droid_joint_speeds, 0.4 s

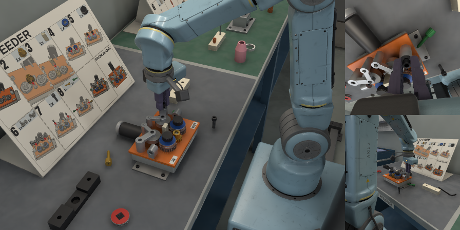R joints -18 4 1 116 -20 70 17, 408 119 87, 0 0 -100, -29 -96 0, 12. Torso joints 356. Camera 63 773 698, 33 -68 -66, -91 -41 -3

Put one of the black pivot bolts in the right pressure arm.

[-0.08, 0.01, -0.11, -0.01, 0.01, -0.02, 1.85, 1.00, 0.000]
